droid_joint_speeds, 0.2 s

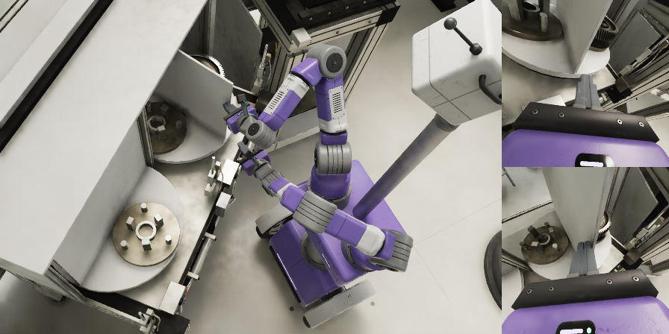R joints -63 -24 -63 137 81 -96 112, 273 -477 954, 4 -86 -51, -97 -15 18, 0. L joints -42 67 18 108 154 34 -4, 240 -400 786, 4 -93 -37, -97 -13 22, 0. Torso joints 54. Camera 725 246 2221, -30 -35 -89, -88 45 12

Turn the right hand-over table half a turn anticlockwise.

[0.00, 0.00, 0.00, 0.00, 0.00, 0.00, 0.00, 0.95, -0.32, 0.34, -0.16, -0.60, 0.25, 0.00, -0.12, 1.00, 0.000]
